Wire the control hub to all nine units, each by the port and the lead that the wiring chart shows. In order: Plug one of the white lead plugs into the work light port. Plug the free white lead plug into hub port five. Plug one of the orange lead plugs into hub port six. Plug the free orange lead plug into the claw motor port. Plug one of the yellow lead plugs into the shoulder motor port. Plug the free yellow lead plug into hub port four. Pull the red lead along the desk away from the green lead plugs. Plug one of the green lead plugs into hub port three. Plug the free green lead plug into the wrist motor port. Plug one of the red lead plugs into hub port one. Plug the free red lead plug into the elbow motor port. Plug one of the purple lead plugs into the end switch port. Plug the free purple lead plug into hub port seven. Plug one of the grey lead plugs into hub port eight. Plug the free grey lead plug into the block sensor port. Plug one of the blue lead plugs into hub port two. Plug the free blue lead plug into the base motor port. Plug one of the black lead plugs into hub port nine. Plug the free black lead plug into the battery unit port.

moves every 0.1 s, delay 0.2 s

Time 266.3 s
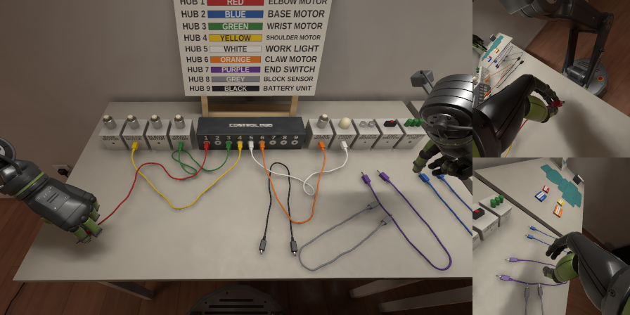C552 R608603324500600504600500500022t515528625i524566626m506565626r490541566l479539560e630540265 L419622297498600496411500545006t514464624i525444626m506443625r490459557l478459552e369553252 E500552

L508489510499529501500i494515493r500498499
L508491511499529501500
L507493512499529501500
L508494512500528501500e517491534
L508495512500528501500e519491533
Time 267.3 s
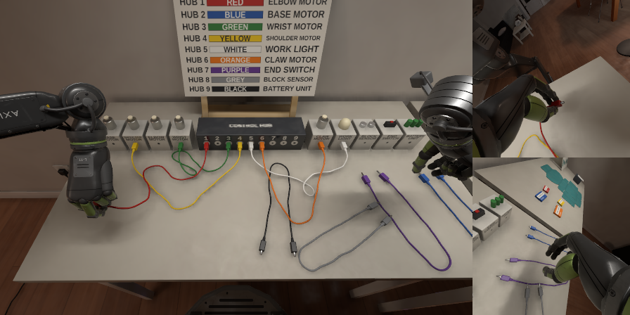C552 R608604324500600504600500500022t515528625i524566626m506565626r490541566l479539560e630541265 L426615311491600500501500600005t513464624i525445626m507443625r490457556l478458551e385546288 E500552

L507499512501528501500e517494517
L508500512501529501500t504478492i496513495m499511495e520486517
L508500512501529501500e519486515
L508499512501529501500e516490512
L507500513501529501500i497513495
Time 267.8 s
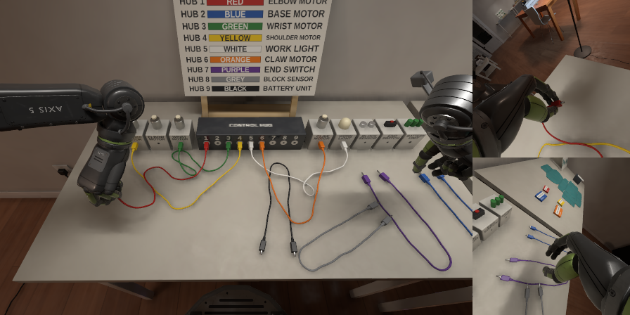C552 R608603324500600504600501500022t515528625i524566626m506565626r490541566l479539560e630541265 L431614319491599506558500581006t513464624i524444626m506443625r490457556l478458551e395541298 E500552

L507501513501528501500
L507501513501528500500
L508501514501529500500
L508502515501528500500
L508503514501527500500t504476491
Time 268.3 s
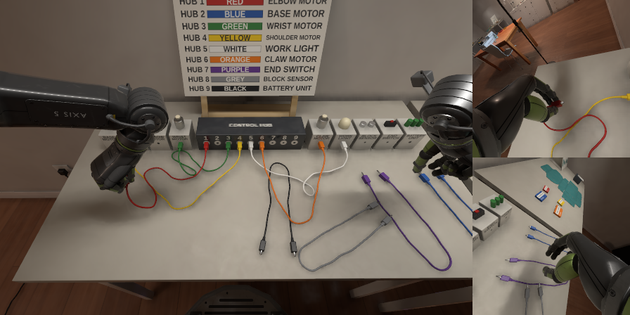C552 R608603324499600504600501500022t515528625i524566626m506565626r490541566l479539560e630541265 L435615326495599511590500544006t513465625i525445626m506443625r490457556l478458551e401539302 E500552

L507504513501524500500t504474489i496515494m499512494
L506505512501521500500t505471487i496516493m499514493
L506507511501517500500t504478492i497513495m499511495
L505509509501513500500e504500503
L503510506501508500500e503503503
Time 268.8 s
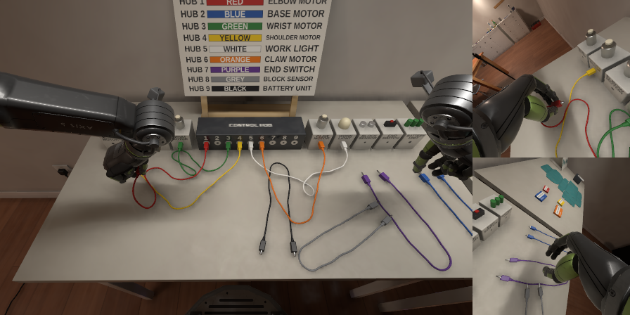C552 R608603324499600504600501500022t515528625i524566626m506565626r490541566l479539560e630541265 L440618334500599513600500499005t513464624i525445626m506443625r490457556l478458551e403539303 E500552

L501509502e500509502
L500507500
hold
L499500499
hold
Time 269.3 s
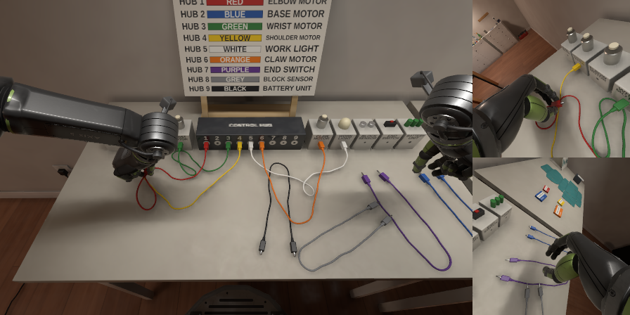C552 R608604324499600504600501500022t515528625i524566626m506565626r490541566l479539560e630541265 L441623337501599514599501489005t513465625i526445626m506443625r490457556l478458551e404542304 E500552

hold
hold
hold
L498499499
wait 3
L499501505499498500500
L499503511498494500500
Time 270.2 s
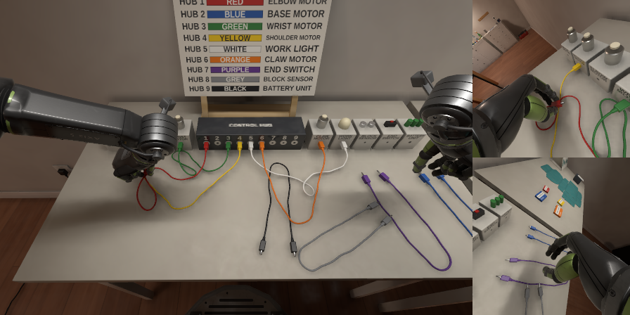C552 R608604324499600504600501500022t515528625i524566626m506565626r490541566l479539560e630541265 L441623337501599514599501490005t513465625i525445626m506443625r490457556l478458551e403542304 E500552

L499504514497491500500
L499505516496489500500
L499505518496488500500
L499505518496487500500t504476491
L499504517496488499500t505473489i495514494m500512494
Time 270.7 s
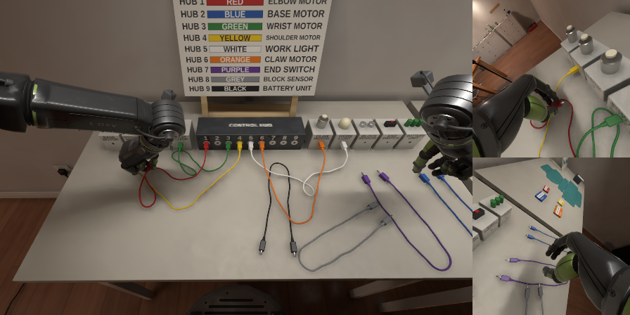C552 R608604324499600504600501500022t515528625i524566626m506565626r490541566l479539560e630541265 L440626345499600508600501507005t513465625i525445626m506443625r490457556l478458551e409545308 E500552

L499503515496489499500t505471487i495515493m500514493
L499503514497491499500t505470487i495516493m499514493
L499503513498493499500
L499502510499496500500
L499501507t505473489i497515494m499513494
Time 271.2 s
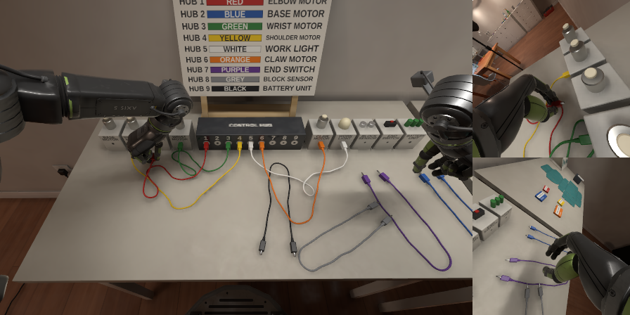C552 R608604324499600504600501500022t515528625i524566626m506565626r490541566l479539560e630541264 L440628353499600500597501526005t513464624i523445626m506443625r490457556l478458551e416550312 E500552

L499500504t504478492i498513495m500510495
hold
hold
hold
L499499503
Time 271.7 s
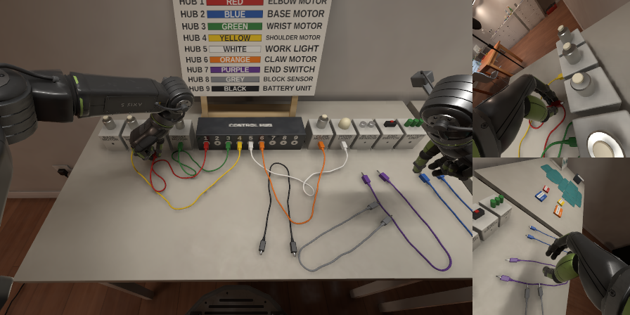C552 R608604324499600504600501500022t515528625i524566626m506565626r490541566l479539560e630541264 L440629355499600500596501527006t513465625i524444626m507443625r490457556l478458551e418550312 E500552

L498499507500501500500
L499499508499502499500
L499499507
L499499505
L499499503
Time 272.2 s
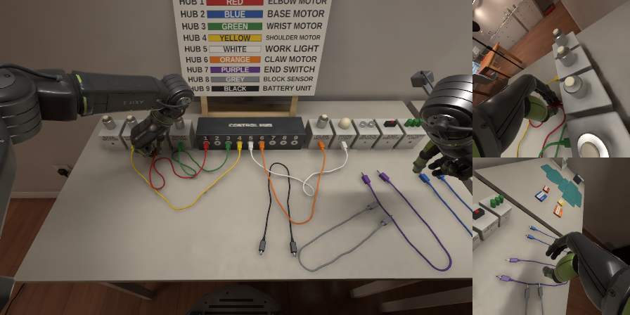C552 R608604324499600504600501500022t515528625i524566626m506565626r490541566l479539560e630541264 L440628359500600499597501525006t513465625i524444626m507443625r490457556l478458551e420551313 E500552

L500499502
L499499501
L499499501
L499499501
L499499501
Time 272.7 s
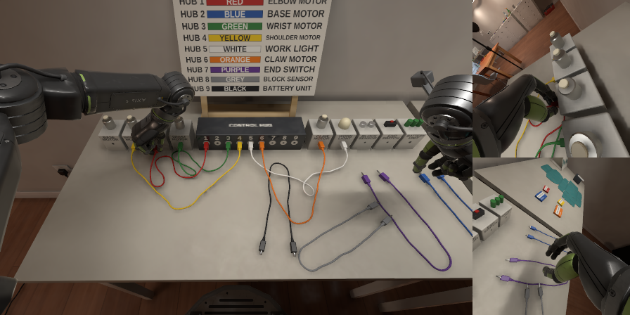C552 R608604324499600504600501500022t515528625i524566626m506565626r490541566l479539560e630541264 L440628360500600499597501525006t513465625i524444626m507443625r490457556l478458551e421551313 E500552

L499499502
hold
Lt505475490i497514494m499512494
Lt505472489i497516494m499513494
Lt506470487i497517493m498515493
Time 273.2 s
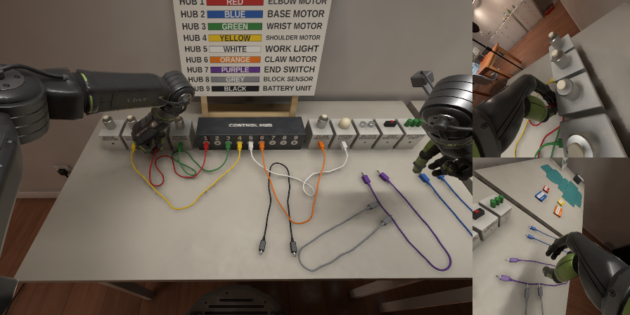C552 R608604324499600504600501500022t515528625i524566626m506565626r490541566l479539560e630541265 L440628361500600499597501525005t513465625i524445626m507443626r490457556l478458551e421551314 E500552

hold
L501498502500496500500t506470487
L502498503500492500500
L502498503500492500500
L501498504500495500500
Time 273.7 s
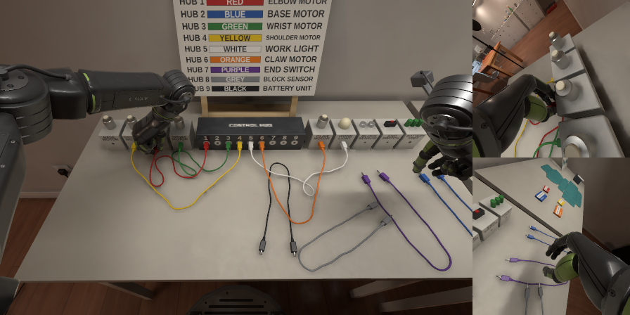C552 R608604324499600504600501500022t515528625i524566626m506565626r490541566l479539560e630541265 L441628362500600498595501532004t511464624i527446626m503443626r490457556l478458551e423552315 E500552

L501498505500498500500
L500498506
L500498506
L500498506
L500498507
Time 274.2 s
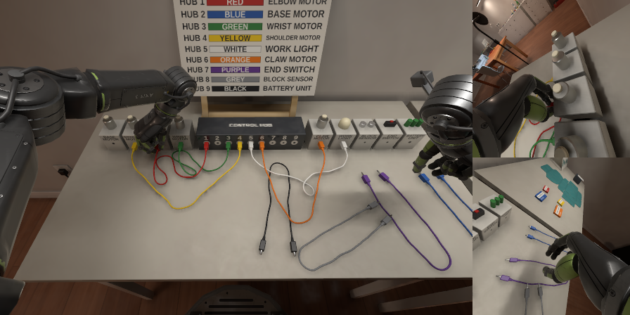C552 R608603324499600504600501500022t515528625i524566626m506565626r490541566l479539560e630541265 L441628363499600497594502535004t510464624i527446626m503443626r490457556l478458551e426554316 E500552

L501498508
hold
hold
hold
L499498501502503500500
L498499498503506500500
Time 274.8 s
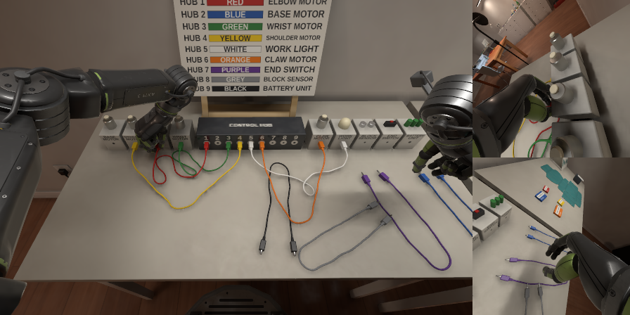C552 R608603325500600504600501500022t515528625i524566626m506565626r490541566l479539560e630541265 L441628364499600497593502535004t510463624i527446626m503442626r490457556l478458551e427554316 E500552

L498499497502507499500
L498498495500507499500
hold
hold
R500506502500499500500 L499499498t506470487
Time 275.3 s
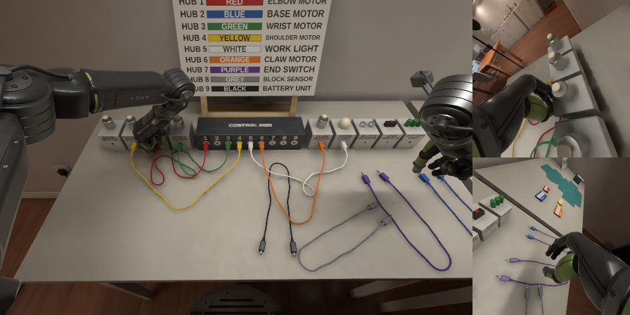C552 R608604324499600503600501500022t515528625i524566626m506565626r490541566l479539560e630541264 L440628363500600499597501526004t512464625i528446626m503444626r490457556l478458551e423552314 E500552

R501515507500497500500 L499499499t505478491i494510495m502510494r500501502l500501501
R502523512500489500500 Lt504495497i496500498m502500497r500501504l500501503
R502528515501481500500e502516500 Lt503506500i498490500m502492499r500503507l501502507
R502529515501476499500e505521494 L499498499t503508500i499489500m501492500r500502507l501501504
R503528514501476499500e504519494 L499496499t503508501i498491500m501492501r500501505
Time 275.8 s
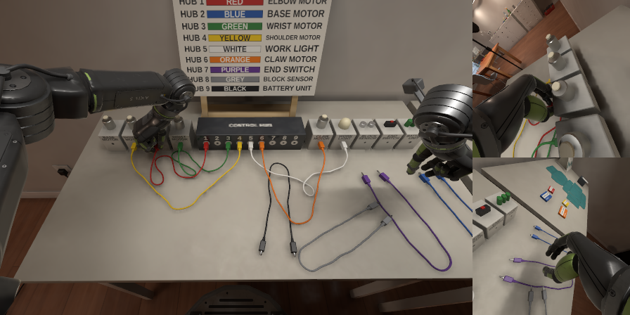C552 R609612328499600503599501511022t515528625i524566626m506565626r490541566l479539560e630544266 L440628363500600499597501525007t513465624i525443626m505442625r490458559l478459553e423552314 E500552

R503525513501481500500e502513497 L499491499t501504500i499497499m500497500l500500502
R502521511501487500500 L498485500t500501500i499500500r500500502
R501516509501493500500 L498481498500501500500i500501500m500501500
R500510506 L496477496501502500500l500500501
R500504502 L488473490501503500500
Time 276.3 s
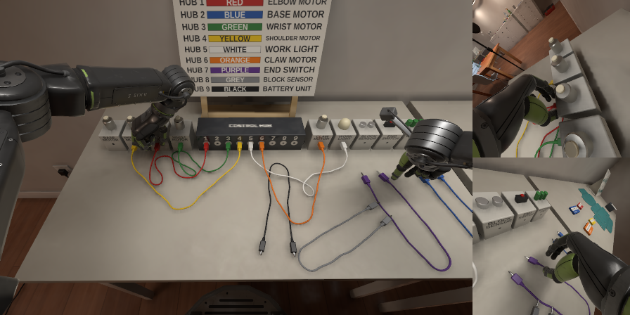C552 R611626336499600503590500544022t515528625i523566626m506565626r490541566l479539560e630551265 L440624363500600499597501525023t515472624i523434625m506434625r490460566l478460558e421549314 E500552

L480472483501504500500
L471475475501505500500
L463481469500506500500
L459487466500507500500
L459490465501507500500
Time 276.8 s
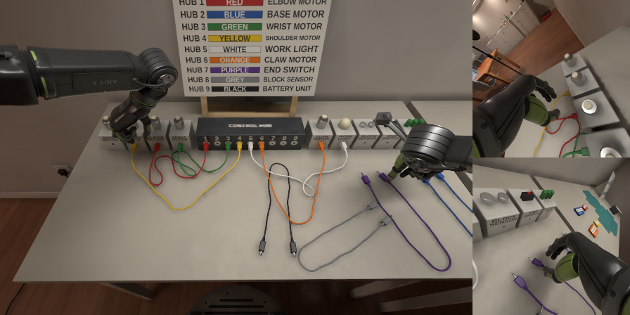C552 R611629337498600504590500545022t515528625i523566626m506565626r490541566l479539560e630551266 L428610353499600501599500516023t515472624i523435625m506434625r490460566l478460559e404539304 E500552

L459492466501507500500
L460493467501506500500
L464493469500505500500
L468494473500504500500e474503461
L473495477500504500500e480503465
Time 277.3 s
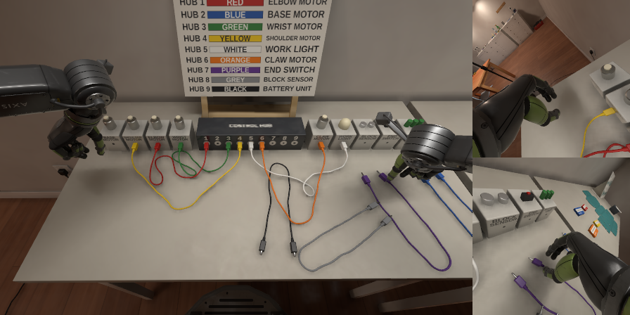C552 R611629337498600504590500544022t515528625i523566626m506565626r490541566l479539560e631551266 L408606336500600503600500505023t515472624i523435625m506434625r490460566l478460559e382538281 E500552

L478496480500503500500e484507470
L482496484
L486497488
L492498493
hold
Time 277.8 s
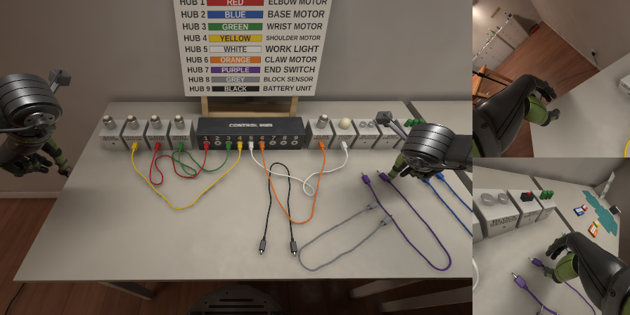C552 R611628338498600504590500544022t515528625i523566626m506565626r490541566l479539560e631551267 L395604325501600503600499500023t515472624i523435625m506434625r490460566l478460559e373541266 E500552

hold
hold
hold
R498504501
R496509503
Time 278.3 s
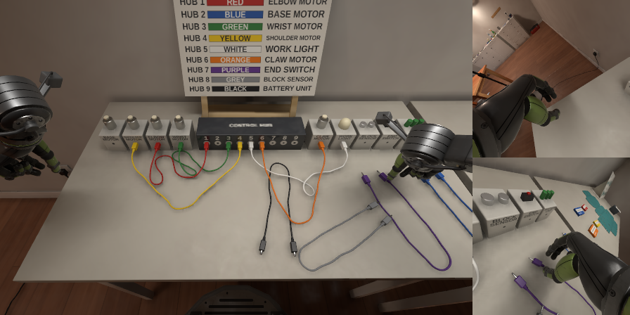C552 R611628338498600504590500544022t515528625i523566626m506565626r490541566l479539560e631551267 L394604325500600503600500500023t515472624i523435625m506434625r490460566l478460559e373542265 E500552

R496513504
R498514503
R499511501
R500508499
hold
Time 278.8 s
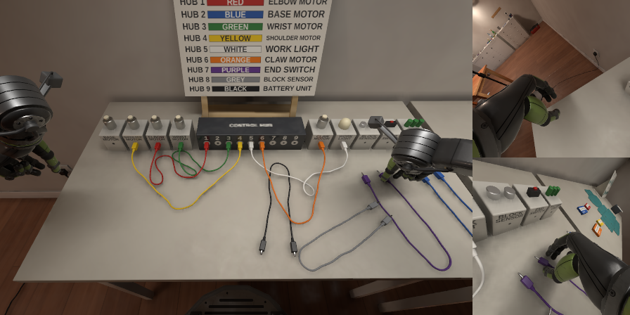C552 R610635339498600504590500544022t515528625i524566626m506565626r490541566l479539560e629553271 L394604325500600503600500500023t515472624i523435625m506434625r490460566l478460559e373542265 E500552

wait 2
R500500499
Rm501501500
R499500498t500506500i500494500m500495500
hold
Rt500506500i500494500m500495500
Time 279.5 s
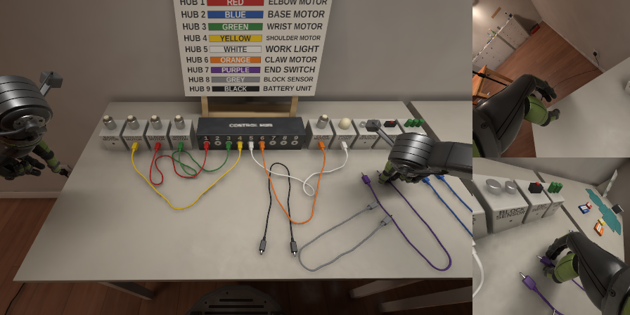C552 R610636340498600504590500544022t515528625i524565626m506565625r490541566l479539560e629553272 L394604325501600503600499500023t515472624i523435625m506434625r490460566l478460559e373542265 E500552

Rt500506500i500494500m500495500
Rt500506500i500494500m500495500
Rt500501499i500499499m500495499
Rt500505499i499496499m500499500
Rt501515495i498492497m500495497r500500498l500500498
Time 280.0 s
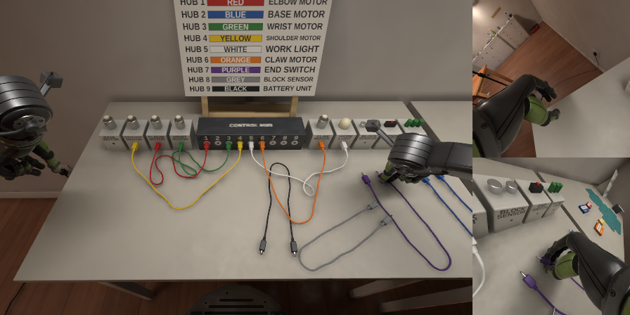C552 R610636339498600504590500544009t515533625i524558626m506557626r490541566l479539560e629553272 L394604325501600503600499500023t515472624i523435625m506434625r490460566l478460559e373542265 E500552

Rt503526490i498487495m499491495r500500497l500500497
Rt504532486i497484493m499487493
Rt504530487r500500497l501501497
R500500499r500500497
R500497499r500500497l501501498
